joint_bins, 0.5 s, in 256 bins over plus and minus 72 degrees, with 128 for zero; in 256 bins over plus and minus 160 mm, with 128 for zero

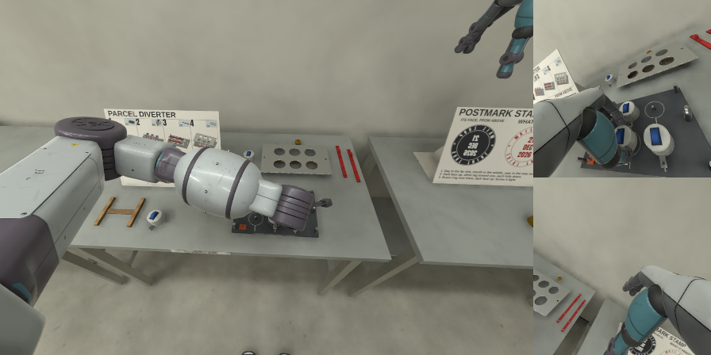R joints -2 121 18 103 -77 50 -152, 669 -466 490, 0 0 -100, 100 0 0, 119, tips 21 -14 152, 30 130 154, 6 130 155. L joints 88 26 -106 126 35 -104 126, 493 -15 63, 0 0 -100, -92 -39 0, 41, tips 21 -26 153, 30 -88 155, 5 -88 155. Torso joints 539. Base. Head 3 50. Camera 144 3 662, 64 3 -77, 4 -100 0

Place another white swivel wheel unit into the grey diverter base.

128 128 128 128 128 128 128 255 128 128 128 128 128 128 128 128 128 126 128 127 126 126 129 128 56 128 128 128 128 128 128 128 128 128 128 128 128 128 128 128
